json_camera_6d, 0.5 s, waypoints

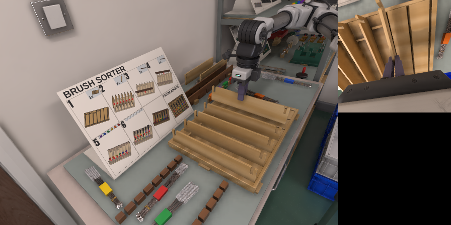R 264 -59 709, 9 80 59, 65 -50 58, 5. Base. Camera 1308, -10 -81 -58
{"arm": {"position": [0.264, -0.059, 0.709], "rotation": [-0.755, -0.333, 0.565, 0.650, -0.495, 0.576], "gripper": 0.005}, "base": [0.000, 0.000, 0.000]}

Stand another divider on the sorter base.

{"arm": {"position": [0.267, -0.044, 0.720], "rotation": [-0.754, -0.334, 0.565, 0.651, -0.494, 0.576], "gripper": 0.000}, "base": [0.000, 0.000, 0.000]}
